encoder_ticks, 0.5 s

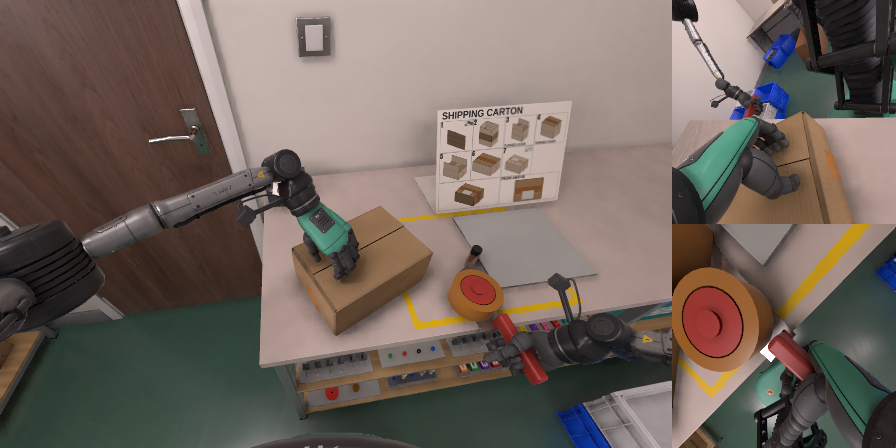R joints 60 81 -111 98 -57 28 -123, 301 -310 816, -6 89 -45, 32 -41 -85, 46, tips 6 -25 115, 19 33 95, 6 39 65, -10 34 62, -20 32 61. L joints 63 27 -74 80 -79 79 94, 428 17 954, 7 -4 -100, 64 77 1, 44, tips 15 -17 125, 21 -76 126, 4 -76 125, -12 -76 122, -27 -79 109. Torso joints 371. Base. Head 0 45. Camera 90 0 1430, 69 0 -72, 0 -100 0
2726,2972,785,3159,1405,2365,649,46,6,-25,115,19,33,95,6,39,65,-10,34,62,-20,32,61,2769,2354,1207,2956,1149,2947,3119,44,15,-17,125,21,-76,126,4,-76,125,-12,-76,122,-27,-79,109,371,0,0,2048,2048,2560

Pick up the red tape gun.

2724,2971,785,3157,1408,2363,646,47,6,-25,115,19,32,94,6,42,60,-11,36,56,-19,34,58,2766,2352,1205,2952,1148,2947,3116,45,15,-16,124,21,-77,126,5,-76,125,-12,-77,121,-27,-79,109,370,0,0,2048,2048,2560
